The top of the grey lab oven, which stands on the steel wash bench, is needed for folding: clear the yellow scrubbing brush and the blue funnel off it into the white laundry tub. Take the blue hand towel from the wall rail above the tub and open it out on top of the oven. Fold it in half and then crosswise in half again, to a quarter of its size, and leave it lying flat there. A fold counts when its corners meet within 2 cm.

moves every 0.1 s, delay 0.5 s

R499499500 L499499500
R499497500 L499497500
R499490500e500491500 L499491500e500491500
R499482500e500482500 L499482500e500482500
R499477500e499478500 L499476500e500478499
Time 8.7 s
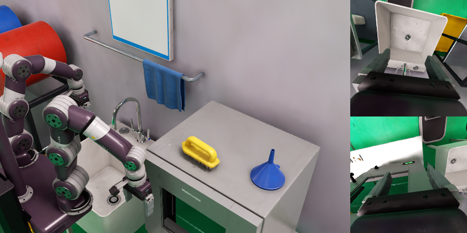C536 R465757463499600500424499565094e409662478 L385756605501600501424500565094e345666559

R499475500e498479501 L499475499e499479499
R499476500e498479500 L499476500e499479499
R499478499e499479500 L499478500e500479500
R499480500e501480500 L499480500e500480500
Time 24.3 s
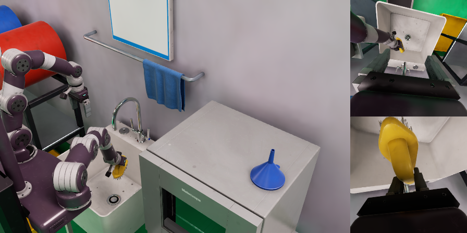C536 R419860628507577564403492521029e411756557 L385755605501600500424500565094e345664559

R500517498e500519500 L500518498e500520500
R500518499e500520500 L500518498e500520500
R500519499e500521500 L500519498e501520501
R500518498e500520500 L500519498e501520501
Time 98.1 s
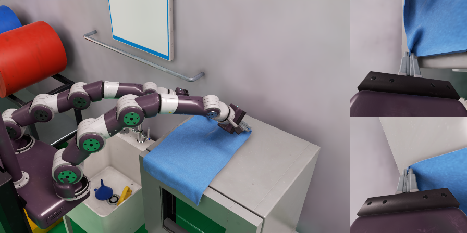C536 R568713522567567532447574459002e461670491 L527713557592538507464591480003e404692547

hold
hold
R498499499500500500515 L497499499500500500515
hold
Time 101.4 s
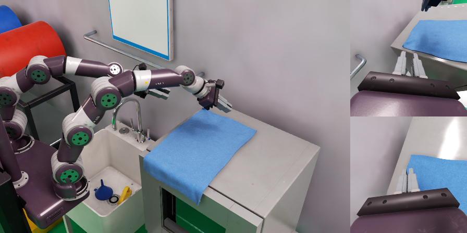C536 R548694525572568509486528405005e441654495 L489696553590544493476534409018e368660547

R491500499493495501500 L483502494493498506500
R495500499496497500500 L490501497496499504500
hold
hold
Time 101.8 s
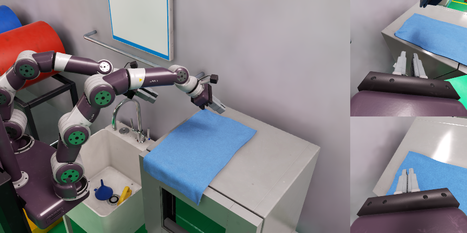C536 R542695525571570506499509400000e436652495 L477698549584552487478511403018e359655546

R498498500 L498500500500500500500
hold
hold
hold
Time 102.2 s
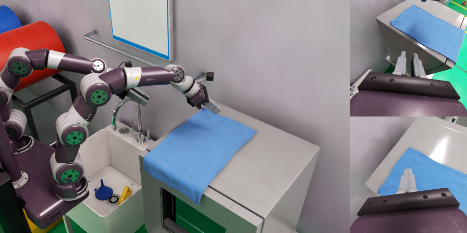C536 R539695524571571504505500400000e435652495 L471698547580557483480500402018e357653545

hold
R497498500 L497499500
hold
R497498500
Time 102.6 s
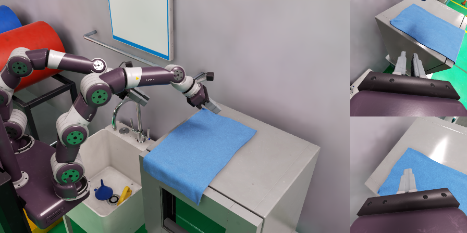C536 R539695524571571504505501400000e435652495 L471699547580557483480500402018e357653545

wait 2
R499507506500499500500
R501518513
R502528518499498500500
R503532520
R501532516500498500500
R499526509
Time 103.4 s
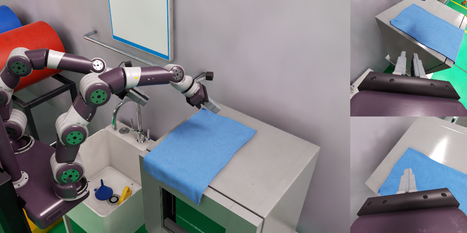C536 R539695525571571504505501400000e435652495 L471699547580557483480500402018e356653545

R497521503
R497515500
R498508499
hold
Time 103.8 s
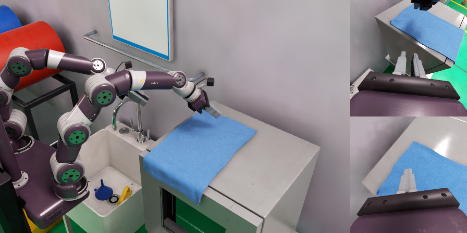C536 R541708533570571505508500400000e440656499 L471699547580557483480500402018e357653545

hold
hold
R498499500
R497500500
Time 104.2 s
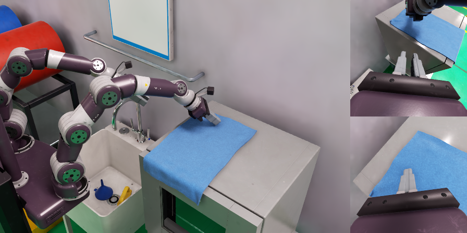C536 R541717534570571506509500400000e441658500 L471699547580557483480500402018e356653545

R497501500
R498501500
R499502500
R501502503
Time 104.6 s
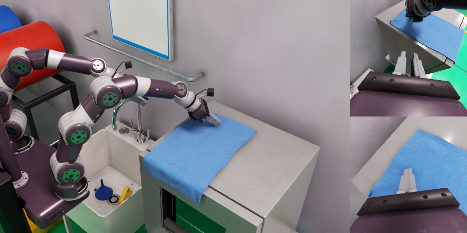C536 R541717534570571506509500400000e441658500 L471699547580557483480500402018e356653545

R503502506500501500500
R506502509500502500500
R508502511500502500500
R508502511500502500500
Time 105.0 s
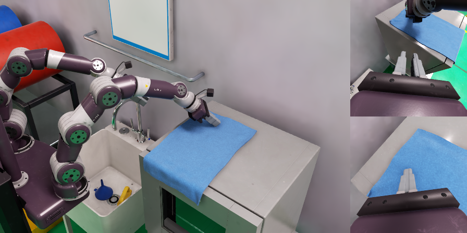C536 R541718534570571506509500400000e441658501 L471699547580557483480500402018e356653545

R507502510
R504502507500501500500
R502502504
hold
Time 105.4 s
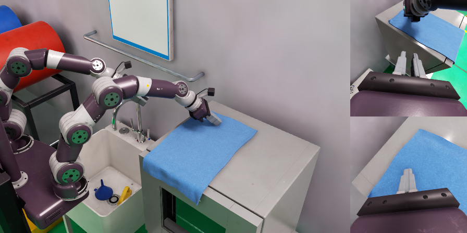C536 R543718537571571505507500400000e444660503 L470699547580557483480500402018e357653545

hold
hold
R499491500
R498480497501498501510
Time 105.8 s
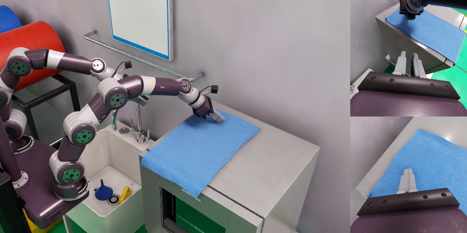C536 R546718540571570503505500400000e447663506 L470699547580557483480500402018e357653545

R495471487504493500506 L497499499501501499500
R492470478507490499500 L494500496503504498503
R495475479508493497500 L490501490507508497500
R501482487509498496507 L489502488511511495500
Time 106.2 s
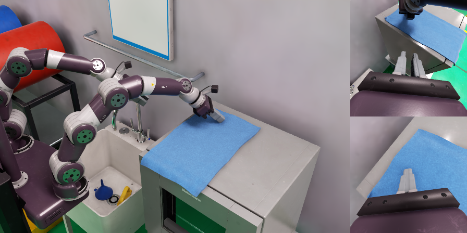C536 R546717540571571503505500400000e446662506 L470699547580557483480500402018e357653545

R506488493509501497500 L490503489512512495500e492501498
R507490494509502496500 L490504490512512495504e493499498
R507491488511504495500 L491505490512512495500e493498498
R504492482512507494503 L491504489511511494500e494498498
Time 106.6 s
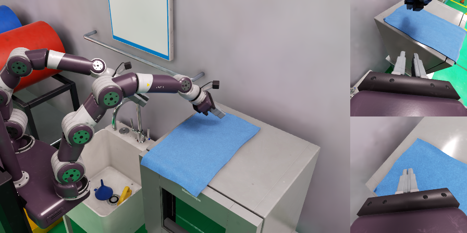C536 R545706534571568517516508402002e441656497 L469699545581556481474506404021e355653545

R502492477513510494500 L491503488510510495500e496498498
R501494476513511494500 L491503489510509496500e497499499
R502494476513511494500 L492503490509509495500e497500499
R502495476514511494504 L493503491509509495503
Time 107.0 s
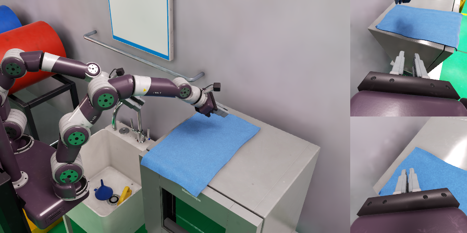C536 R549702530576561524513522403008e440654493 L465701540582553477458526413025e351653544

R503495477514510493500 L493503492509508495500
R503496476513510493500 L493504491509508496500e496500499
R502495474513510493500 L493503491510508496500e499497499
R503495473514510493503 L493503491510509495500e498498499
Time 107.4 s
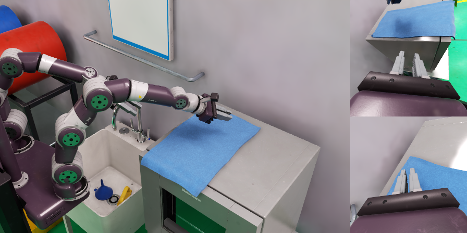C536 R550699519584548523501540408011e437653490 L462703535582550473450542425025e349653543

R502495474514509493500e500501497 L492503490509509494500e496502499
R502495474514508492500e502500494 L492504490509508494503e496502499
R499496472515507492500 L492504489510509494500e498501499
R496497469515505492505e500501496 L493505488511510494500e498503499
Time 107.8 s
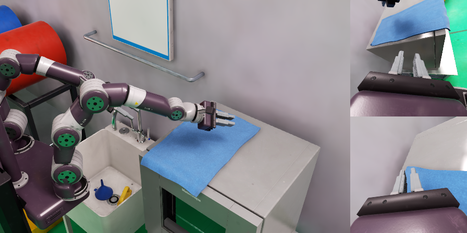C536 R552698509592535518493559419015e435653487 L460705532582549471445556439028e347653543

R491499464515502493500 L493505486511511493500e501502499
R486500461515499493503 L494507484511512492500e503501499
R483502460515497494500 L494508482511512491500e504502499
R480503459515496496504 L494508481510512491503e504504499
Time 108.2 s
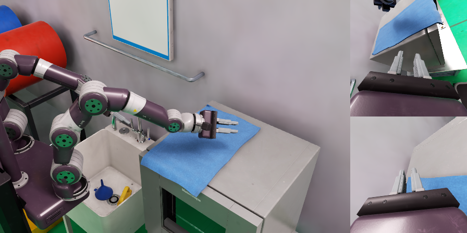C536 R553696497597520512492576436018e435653484 L458707527582546467443569455031e346654542

R479503458515495497500 L495508483510512491500e505504499
R478503458515495497500 L495508483511512490500e506504499
R477505459514494497500 L495508482510512490500e507503498
R475507461514493497505 L496508482509511490503e510503498
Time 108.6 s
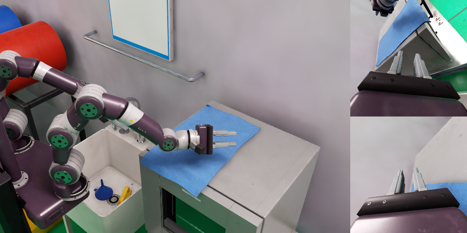C536 R548697481599507516501589455026e434653477 L456710520581542460447582478031e346655542

R471511464513492497500 L499508481509512489500e513503498
R467514467511491497500 L501509481509512489500e517504498
R463518472509490498500e503509481 L502509481508512489500e521504498
R460521477508489498504e499518469 L503509481506512489500e522505498
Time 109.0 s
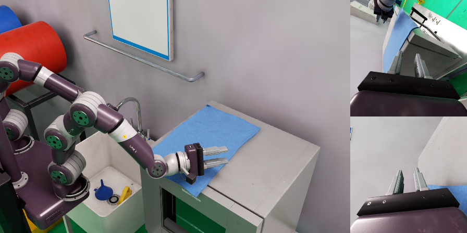C536 R538699463597498524508597477030e434654468 L454714512579537452458591500034e349656541

R458523480507489498500 L505509482505511489500e523509497
R461525483506490498500 L507508482505510489503e521511497
R473529489504492499500 L508507483506508491500
R486531496502494499500 L509506485505506493500
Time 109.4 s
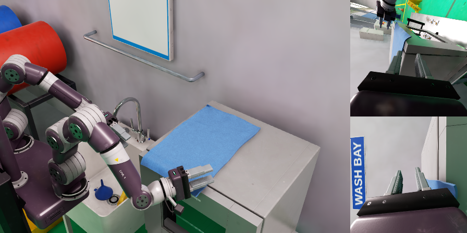C536 R524705448593490536513599496035e435659455 L455718503576531442475595519037e356658540

R496526501 L509504490504503495500
R501519504 L507503494502501497500
R501509504 L502501498501500498500
hold
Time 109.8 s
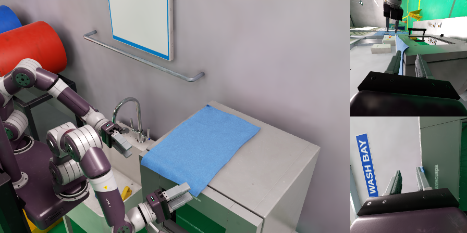C536 R508716441587484547514599508039e434668442 L458722495571525434494595530040e365662538

L498499502500500500500
hold
hold
hold
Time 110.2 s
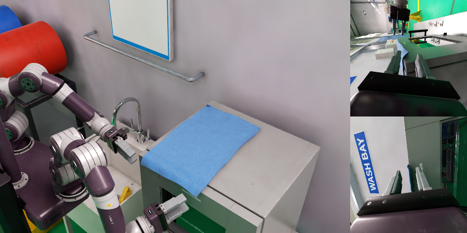C536 R508725442585483549515598509039e437675438 L461724491570524433500594534040e368665537

hold
R500500502 L500499502
R500500503 L500499503
R500499502
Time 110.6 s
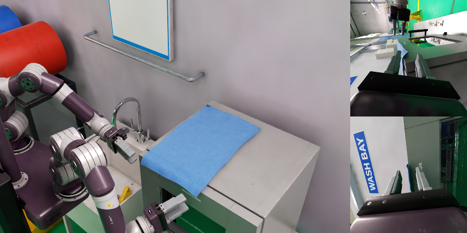C536 R507725442585483549515598509039e437675438 L461724491570524433500594534040e368665537

hold
hold
R503497503499500501500 L503500496499498500500
R506495506498500503500 L507500492499495501497
